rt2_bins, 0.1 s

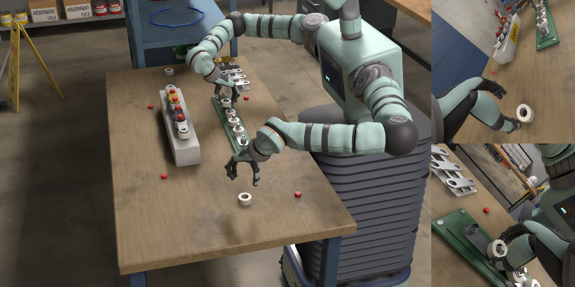R 431 -200 48, 2 -1 -100, -100 0 -2, 31, tips 13 17 104, 20 60 106, 5 60 105. L 495 322 80, 0 0 -100, -71 70 0, 54, tips 13 -6 105, 20 -73 106, 6 -73 105. Base. Camera 771 1465 936, -15 -83 -53, -98 20 -4

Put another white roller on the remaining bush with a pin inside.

0 128 128 126 128 129 128 204 128 128 128 128 128 128 128 128 128 128 128 128 128 128 128 83 128 128 128 128 128 128 128 128 128 128 128 128
